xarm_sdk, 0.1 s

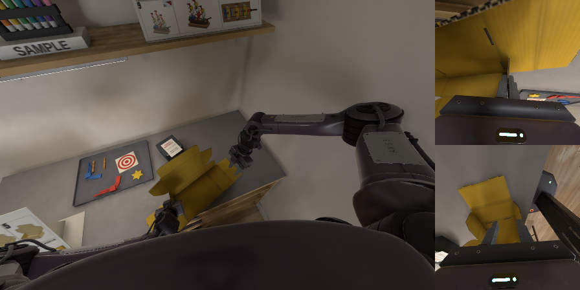R 431 -140 927, -17 28 -94, -92 -39 5, 40. L 332 178 856, 56 14 -82, -24 97 0, 2. Base. Head -9 54. Camera 127 -12 1587, 57 -9 -82, -15 -99 0
right.set_servo_cartesian([431.3, -139.9, 926.5, 176.8, 19.1, -68.2])
right.set_gripper_position(310)
left.set_servo_cartesian([332.2, 177.6, 855.6, -179.8, 35.1, -165.9])
left.set_gripper_position(16)
base.move(0.0, 0.0, 0.0)
head.move(-8.6, 54.4)

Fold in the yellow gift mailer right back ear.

right.set_servo_cartesian([427.9, -155.5, 925.9, 176.7, 19.1, -70.2])
left.set_servo_cartesian([338.4, 164.2, 854.9, -179.8, 35.0, -167.9])
left.set_gripper_position(0)
base.move(-0.9, 2.6, 1.6)
